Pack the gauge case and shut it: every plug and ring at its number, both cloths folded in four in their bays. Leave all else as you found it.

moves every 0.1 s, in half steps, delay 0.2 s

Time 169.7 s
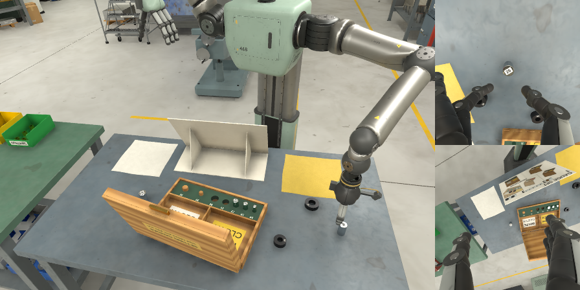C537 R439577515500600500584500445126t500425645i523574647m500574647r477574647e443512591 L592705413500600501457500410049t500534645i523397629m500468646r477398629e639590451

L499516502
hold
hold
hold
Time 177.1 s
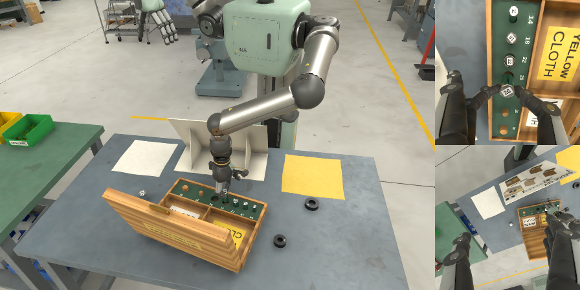C537 R439578515500600500584500445126t500425645i523574647m500574647r477574647e444512591 L492707447501600500457501410019t500519644i523414642m500482646r477416643e557601441

L503496502
hold
hold
hold
hold
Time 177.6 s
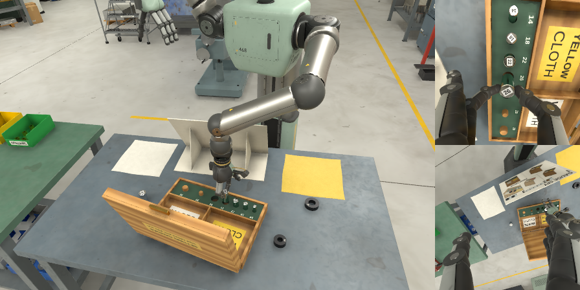C537 R439577515500600500584500445126t500425645i523574647m500574647r477574647e444512591 L492707447500600500457500410019t500519644i523414642m500482646r477416643e557601441

hold
L504498501
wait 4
L502498501
L502500501
L502502501
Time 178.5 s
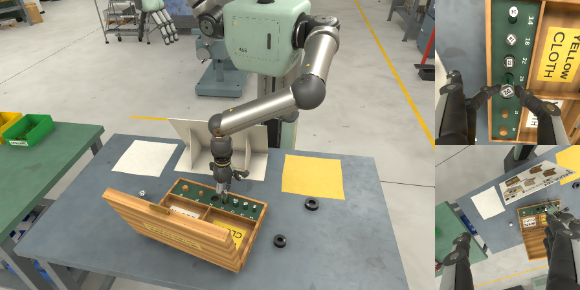C537 R439577515500600500584500445126t500425645i523574647m500574647r477574647e444512591 L493707447500600500457500410019t500519644i523414642m500482646r477416643e557601440

hold
hold
L502500501
L502504501
L502508501
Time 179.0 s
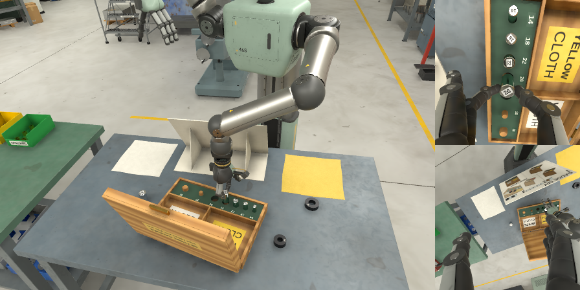C537 R439578515500600500584500445126t500425645i523574647m500574647r477574647e444512591 L492708447500600500457500410019t500519644i523414642m500482646r477416643e557601441

L502508501
L502508501
L502508501
L503506502
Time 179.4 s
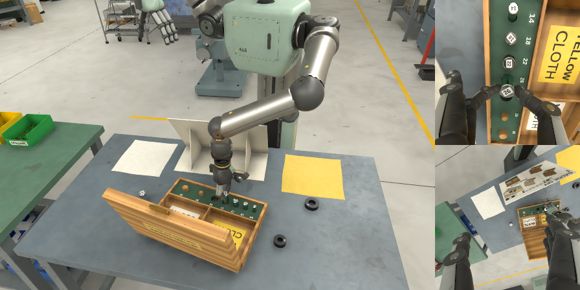C537 R439577515500600500584500445126t500425645i523574647m500574647r477574647e444512591 L492710447501600500457500410019t500519644i523414642m500482646r477416643e557603441

L503506502
L502508501
L502508501
L502506501
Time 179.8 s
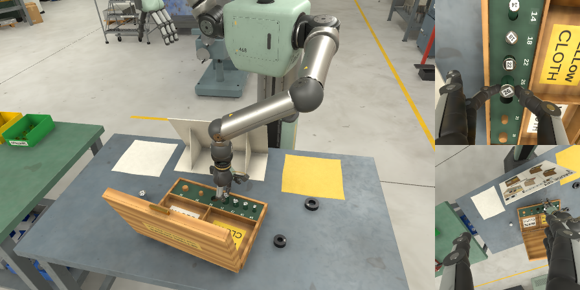C537 R439577515500600500584500445126t500425645i523574647m500574647r477574647e444512591 L492712447500600500457500410019t500519644i523414642m500482646r477416643e556604441

L503506500
L503506500e492500504
L503506502
L502506504
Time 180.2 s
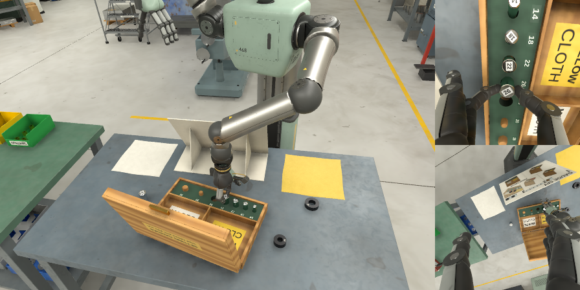C537 R439578515500600500584500445126t500425645i523574647m500574647r477574647e444512591 L492714446501600500457500410019t500519644i523414642m500482646r477416643e556605442

L503502502
L504496501
hold
hold
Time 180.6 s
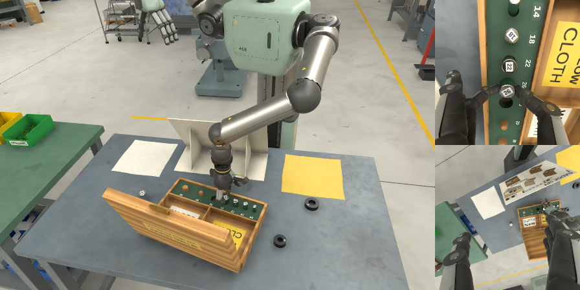C537 R439578515500600500584500445126t500425645i523574647m500574647r477574647e444512591 L492715447500600500457500410019t500519644i523414642m500482646r477416643e555605442

hold
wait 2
L502498501t500490496i500499499m500517493r500497498
Lt500498499i500499500m500503499r500499500
Lt500501500m500499500
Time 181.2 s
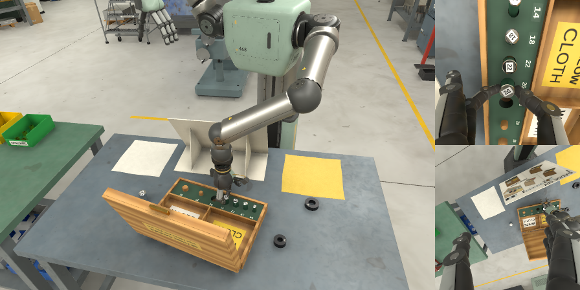C537 R439578515500600500584500445126t500425645i523574647m500574647r477574647e444512591 L492715447500600500457500410019t500519644i523414642m500482646r477416643e555605442

Li500499499
Lt500501500
Lm500499500r500501501
Lt500504500i500497498m500496500r500497498
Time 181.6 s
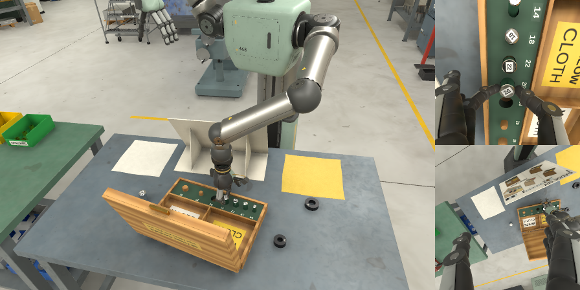C537 R439577515500600500584500445126t500425645i523574647m500574647r477574647e444512591 L492715447500600500457500410023t500521644i523414642m500480646r477416643e555605442

Lt500507500i500491494m500493500r500490494
Lt500507500i500488491m500495500r500489493
Lt500504500i500489492r500492494
L503492500t500502500i500492493m500498500r500490492
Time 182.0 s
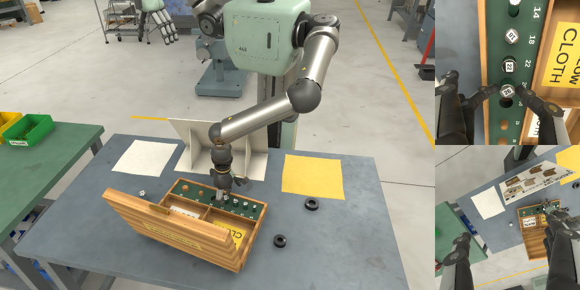C537 R439578515500600500584500445126t500425645i523574647m500574647r477574647e444512591 L492715447500600500457500410030t500524644i523411640m500476646r477414642e555605442

L503472500t500501500i500495496r500491493
L513452499500498500500t500503500i500498498m500497500r500493494
L534444500502492501500t500504500i500496497m500496500
L557450499502486501500m500497500r500498498
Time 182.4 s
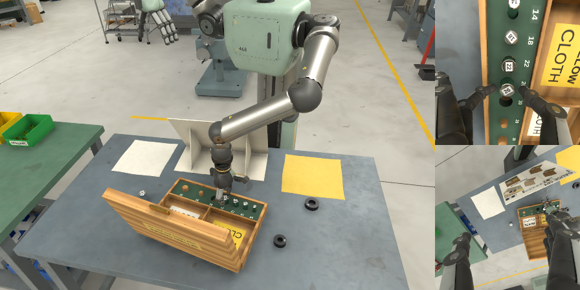C537 R439578515500600500584500445126t500425645i523574647m500574647r477574647e444512591 L493711446500600500457500410038t500529644i523400632m500473646r477400631e557602441

L578474502500482500500t500505500i500498498m500496500r500496496
L590492498500480500500t500503500r500496496
L596502497501480498500t500505500m500495500
L597500496501478498500t500503500m500498500r500497498
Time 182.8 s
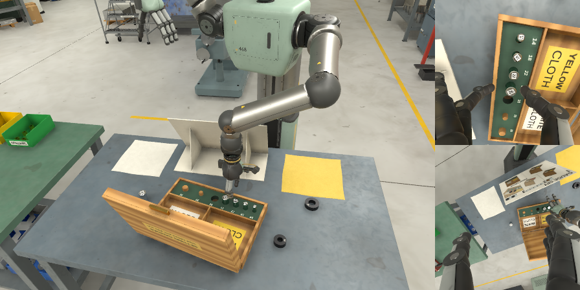C537 R439577515500600500584500445126t500425645i523574647m500574647r477574647e444512591 L506703446500600500468500405047t500533644i523397629m500469646r477400631e573599436

L594498496500478500500t500505500m500495500e585492495
L593498498500480500500t500503500m500498500
L593496501500480500500t500505500m500495500
L593496501500478500500t500503500m500498500
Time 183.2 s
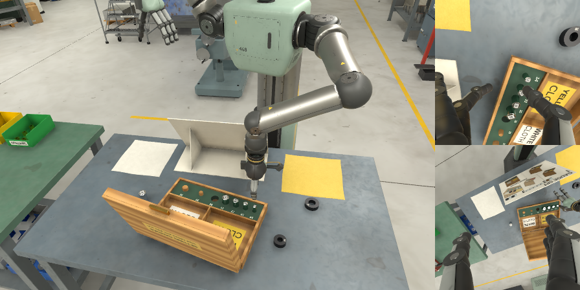C537 R439578515500600500584500445126t500425645i523574647m500574647r477574647e444512591 L526704445500600500483500401055t500537644i523397629m500464646r477398630e593598435

L593496498500478500500t500505500m500495500
L588496497501478498500t500502500m500498500
L589500500501478498500t500505500m500495500
L588506502500482500500t500502500m500498500e579490530
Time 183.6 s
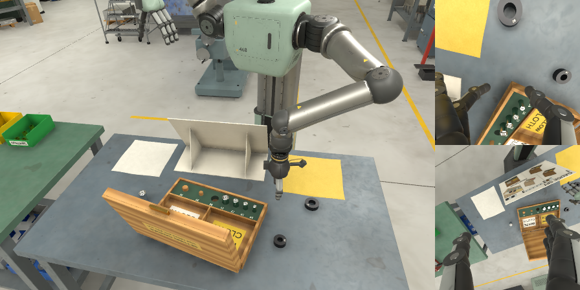C537 R439577515500600500584500445126t500425645i523574647m500574647r477574647e444512591 L544703445499600500497500400061t500540644i523397629m500461646r477397629e609597437

L588516502500484500500t500505500m500495500
L584526504498488499500t500506500m500494500
L573538505
L555540505500500500500
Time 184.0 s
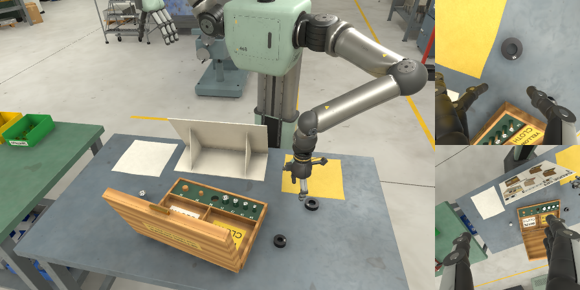C537 R439577515500600500584500445126t500425645i523574647m500574647r477574647e443512591 L563705444500600501512501401069t500544644i523397629m500457647r477397629e627595444

L538532505
L524520505
hold
hold
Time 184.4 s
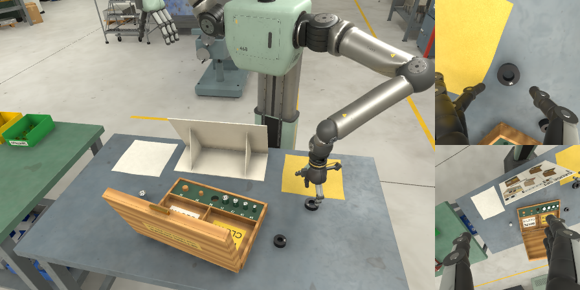C537 R439577515500600500584500445126t500425645i523574647m500574647r477574647e443512591 L576713445500600501514501401078t500548644i523397629m500453647r477397629e636597449

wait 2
L500498503
hold
L499498504
hold
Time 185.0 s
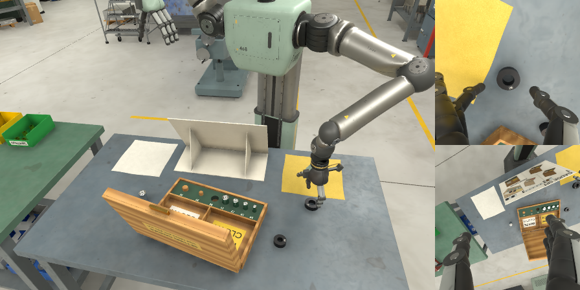C537 R439577515500600500584500445126t500425645i523574647m500574647r477574647e443512591 L577714445500600500514500401078t500549644i523397629m500453647r477397629e637597450

L498498503
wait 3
Ri500504499r500504499
Ri500512494r500512494
Ri500518490r500518490
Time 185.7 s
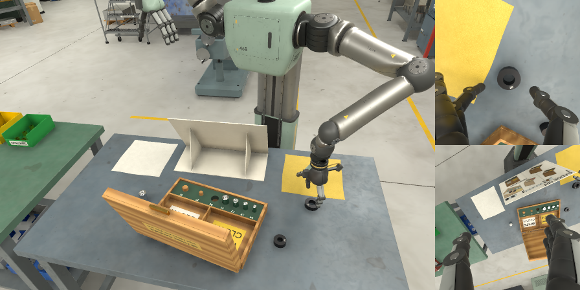C537 R439577515500600500584500445126t500425645i523575646m500574647r477575646e443512591 L577714445500600500514500401078t500549644i523397629m500453647r477397629e636597450

Ri500517490r500517490
Ri500513491r500513491
Ri500511492r500511492
Ri500508493r500508493
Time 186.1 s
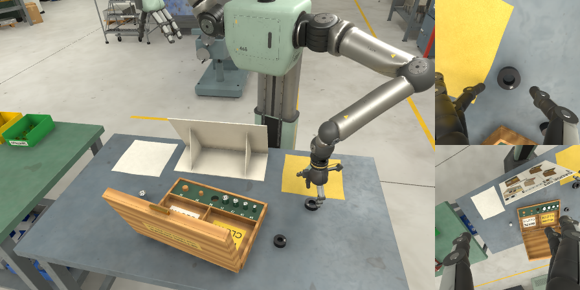C537 R439577515500600500584500445126t500424645i523593637m500574647r477593637e443512591 L577714445500600500514500401078t500549644i523397629m500453647r477397629e636597450

hold
R499500502t500501500i500503498m500499500r500503498
R493512493500494500500t500503501i500501499m500496501r500501499
R485530479500486500500t500501500i500501500m500499500r500501500
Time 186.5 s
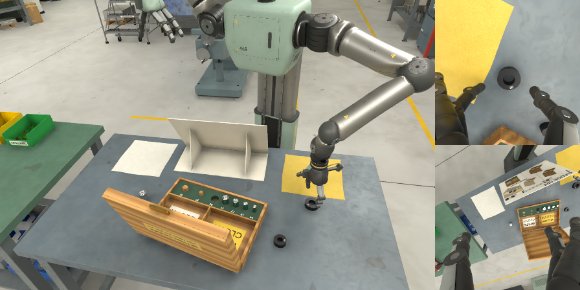C537 R439577515500600500584500445126t500424645i523601630m500574647r477601630e443512591 L577714445500600500514500401078t500549644i523397629m500453647r477397629e636597450

R476550465500480500500t500503500m500498500
R469564451500474500500t500505502i500499501m500492503r500499501
R467570447498472499500t500500499i500499500m500501500r500499500
R470566449497472500500t500502499m500499499e479520450
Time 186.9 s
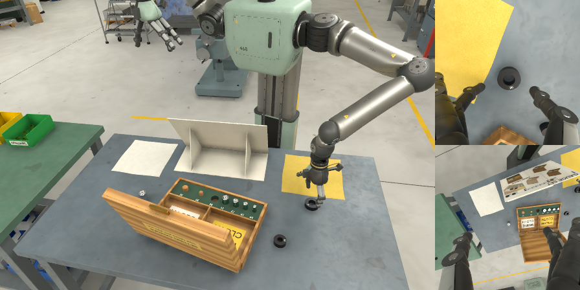C537 R435586509500600501589500455125t500427645i523603629m500570647r477603629e440514586 L577714445500600500514500401078t500549644i523397629m500453647r477397629e636597450

R472566453497470500500t500502499i500501499m500500498r500501499e479526448
R476568455499470502500t500504500m500498499e469538443 L502498504
R473568451499472502500t500504500m500497500
R470570449497472500500t500505500m500495500
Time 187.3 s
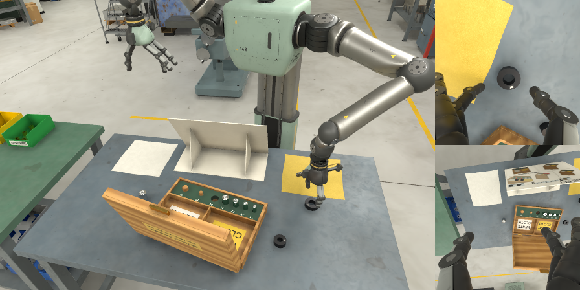C537 R429601497501600501597500476120t500430645i523602629m500568647r477602629e435519574 L577714445500600500514500401078t500549644i523397629m500453647r477397629e636597450

R469572451497470500500t500507500e473546441
R470574453499470502500t500503499m500496499e469556441
R472578457499470502500t500505499m500497499e473558441
R474582461497470500500t500507500m500496500e477562446
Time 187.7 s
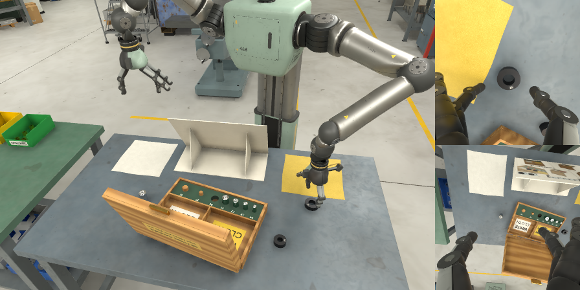C537 R422617485500600501600500498108t500437645i523603629m500562647r477603629e429527562 L577714445500600500514500401078t500549644i523397629m500453647r477397629e636597450

R477580464498470499500t500508500m500495500e476566451
R477574466497470500500t500507500m500494500e485560452
R481572472499468502500t500506500m500495500e489556457
R486570478499466502500t500505500m500495500e491556461
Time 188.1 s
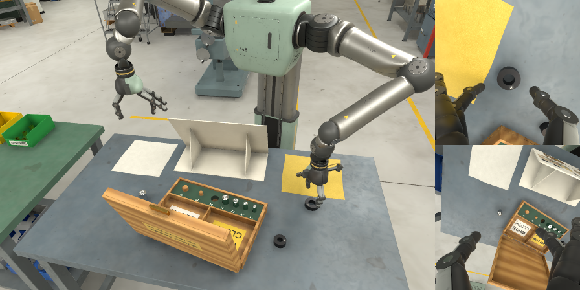C537 R417634476501600501598499521096t500444645i523603629m500557647r477603629e424540550 L577714445500600500514500401078t500549644i523397629m500453647r477397629e637597450

R488568479497466500500t500505500m500495500e490556466
R487572481498466499500t500501500m500495500e493558465
R488574482500468500500t500501500m500495500e496560465
R490576483499466502500t500502500m500495500e499562467
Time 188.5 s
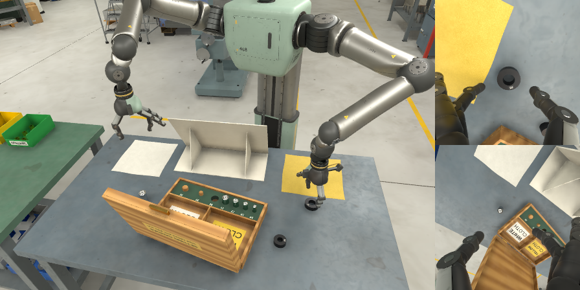C537 R413652469500600501588499548084t500449645i523603629m500550646r477603629e421555540 L577714445500600500514500401078t500549644i523397629m500453647r477397629e637597450

R492576484499466502500m500495500e501564471
R489576487499466502500t500504500m500495500e504562471
R489572487497466500500t500507500m500495500e505562472
R488574486498466499500t500504500m500495500e512560469
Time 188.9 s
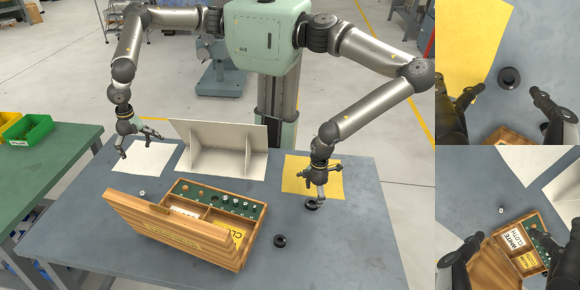C537 R411669465500600501573500568076t500451645i523603629m500544646r477603629e421568534 L577714445500600500514500401078t500549644i523397629m500453647r477397629e637597450

R488576486500468500500t500506500m500495500e517560466
R489574487499468502500t500503500m500495500e519566470
R494576491499470502500t500504500m500496500
R495578494499476502500t500504500
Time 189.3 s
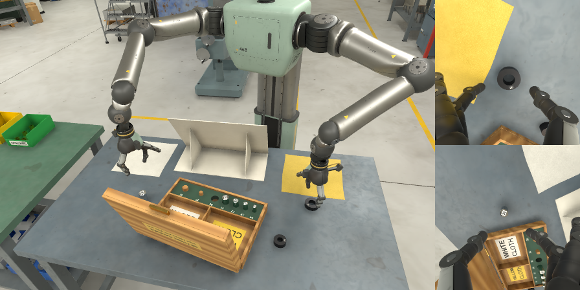C537 R408684462500600501556499583066t500456645i523603629m500539646r477603629e423578529 L577714445500600500514500401078t500549644i523397629m500453647r477397629e637598450

R495576496497486500500t500505500e525570479
R497574500498494499500t500501500m500498500e527572480
R498562506t500507499i500498502m500488498r500498502
R499542504t500502500i500500501m500499500r500500501
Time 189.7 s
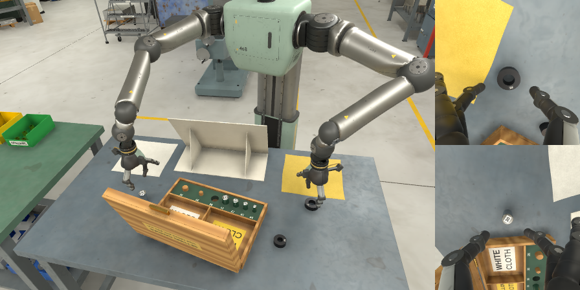C537 R407700460500600500543500590059t500460645i523603629m500537646r477603629e427591525 L577714445500600501514500401078t500549644i523397629m500453647r477397629e637597450

R498516503m500503501
R501506506499500502500
Rm500503500
Ri500502498r500502498
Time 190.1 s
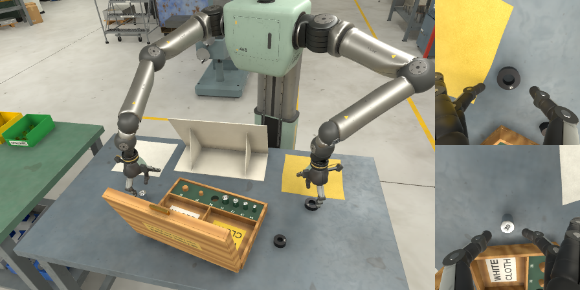C537 R407709460500600500542500591055t500462645i523602630m500534647r477602630e430600523 L577714445500600500514500401078t500549644i523397629m500453647r477397629e637598450

hold
R500498503
Rt500501500i500502498m500499500r500502498
R502508504t500502500i500501499m500497500r500501499
R499518504t500507499i500499500m500489499r500499500
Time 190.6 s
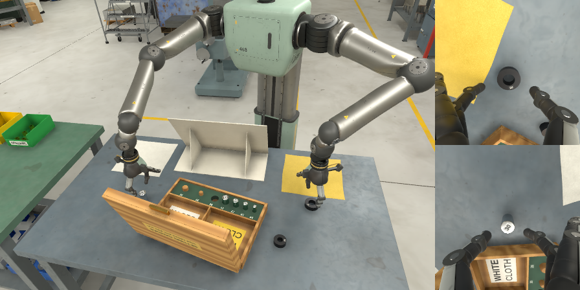C537 R407709460500600500543500591057t500462645i523601631m500536646r477601631e430599523 L577714445500600500514500401078t500549644i523397629m500453647r477397629e637598450

R499524504t500502500i500502498m500498500r500502498
R499526504t500504499m500495499
R502526504t500501500i500503498m500501500r500503498
R501524506t500502500i500504496r500504496
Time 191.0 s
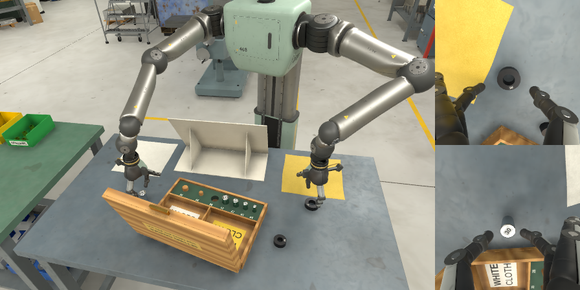C537 R407713460500600500543500591047t500466645i523599633m500530646r477599633e432602522 L577714445500600500514500401078t500549644i523397629m500453647r477397629e637598450

R501516506i500503497r500503497
Rm500501501
hold
hold
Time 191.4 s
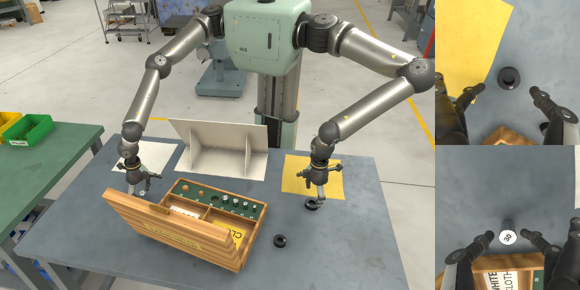C537 R407718460500600500542500591046t500468645i523602629m500531647r477602629e435607520 L577714445500600500514500401078t500549644i523397629m500453647r477397629e637598450

Rt500504500m500496500
Rm500495500
Rt500504501m500495500
Rt500504500m500495500
Rt500505500m500495500
Rt500505500m500495500
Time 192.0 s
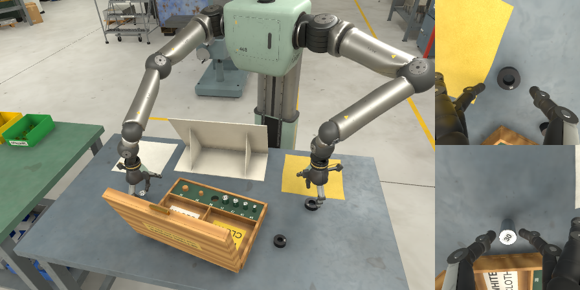C537 R407717460500600500543500591038t500471645i523602629m500527647r477602629e435607520 L577714445500600500514500401078t500549644i523397629m500453647r477397629e637598450

Rt500505500m500495500
Rt500505500m500499500
Rt500505500
Rt500505499i500499501m500490497r500499501
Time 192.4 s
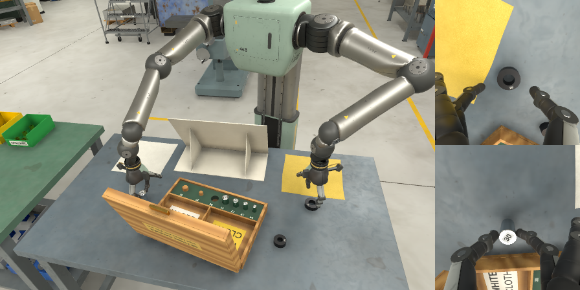C537 R407717460500600500543500591029t500476645i523602629m500522647r477602629e435607520 L577714445500600500514500401078t500549644i523397629m500453647r477397629e637598450

Rt500512495i500495504m500477491r500495504
Rt500519491i500494505m500467484r500494505
Rt500520491i500494505m500468484r500494505
Ri500494505m500468485r500494505
Ri500493505r500493505
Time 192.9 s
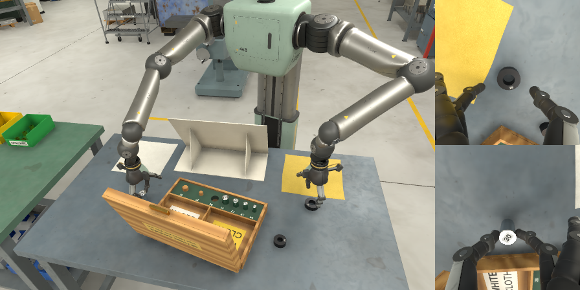C537 R407718460500600500543500591024t500479644i523598633m500520646r477598633e435607520 L577714445500600500514500401078t500549644i523397629m500453647r477397629e637598450

Ri500493505r500493505
Ri500493504r500493504
Ri500493504r500493504
Ri500493504r500493504
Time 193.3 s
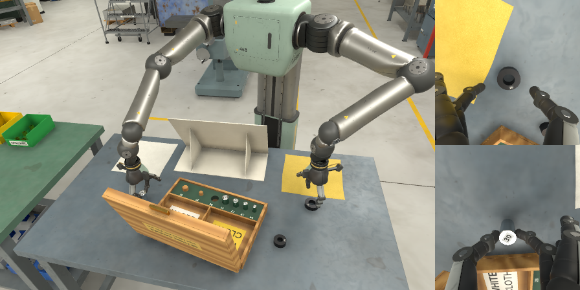C537 R407718460500600500543500591024t500479644i523590639m500520646r477590639e435607520 L577714445500600500514500401078t500549644i523397629m500453647r477397629e637598450

Ri500493504r500493504
R501496506
R501494508
R500494510
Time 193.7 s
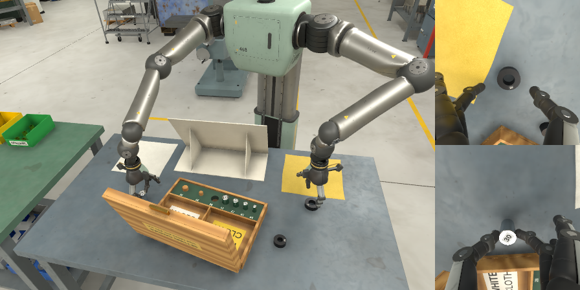C537 R407718460500600500543500591024t500479644i523583643m500520646r477583643e435607520 L577714445500600500514500401078t500549644i523397629m500453647r477397629e637598450

hold
hold
hold
R503476502
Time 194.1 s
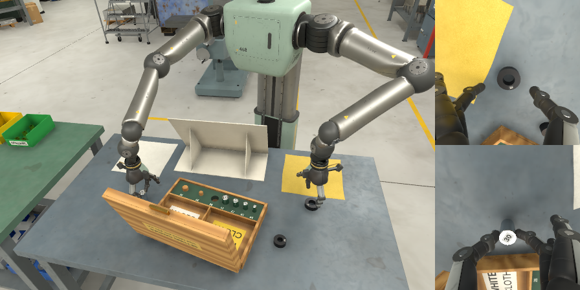C537 R407717461500600500543500591024t500479644i523580644m500520646r477580644e434606521 L577714445500600500514500401078t500549644i523397629m500453647r477397629e637598450

R505454504
R503432502500502500500
R510422500
R531432498
